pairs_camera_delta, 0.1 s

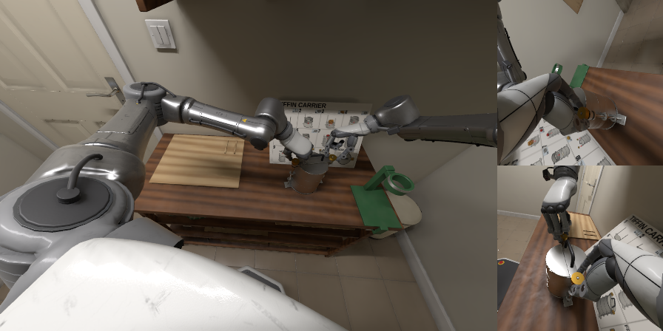R 330 -37 647, -17 82 54, -87 -38 31, 13, tips 15 29 134, 16 71 136, 7 47 80, -11 44 71. L 180 -18 631, 17 36 92, -87 -39 31, 13, tips 15 -30 135, 17 -71 136, 7 -47 80, -11 -43 71. Base. Head 25 51. Camera 659, 0 -63 -78

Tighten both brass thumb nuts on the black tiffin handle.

R: position x=+0 y=+0 z=+0 rotation rx=-0.1 ry=+0.9 rz=+1.2 grip=-13 thumb thumb_x=+0 thumb_y=+5 thumb_z=-1 index index_x=+0 index_y=-7 index_z=-2 middle middle_x=+0 middle_y=+0 middle_z=-1 ring ring_x=+0 ring_y=+0 ring_z=-1 | L: position x=+0 y=+0 z=+1 rotation rx=-0.1 ry=+0.9 rz=+1.2 grip=-13 thumb thumb_x=+1 thumb_y=-9 thumb_z=-3 index index_x=+1 index_y=+7 index_z=-2 middle middle_x=+0 middle_y=+0 middle_z=-3 ring ring_x=+0 ring_y=+0 ring_z=-3 | base forward=+0 left=+0 turn_left=+0.0
